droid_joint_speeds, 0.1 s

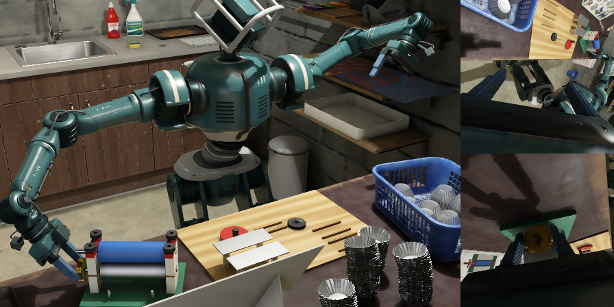R joints 68 84 -85 58 -46 79 80, 400 -578 58, 26 53 -80, -90 44 0, 49. L joints 55 113 -32 101 148 -102 10, 264 419 346, 10 -61 -79, -2 -79 61, 110. Torso joints 391. Base. Camera 1522 -715 851, -82 39 -42, 43 90 0

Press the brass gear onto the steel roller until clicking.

[-0.01, 0.02, 0.00, 0.12, -0.01, -0.07, 0.07, 0.64, 0.00, 0.00, 0.00, 0.00, 0.00, 0.00, 0.00, 0.00, 0.000, 0.000, 0.000, 0.00]
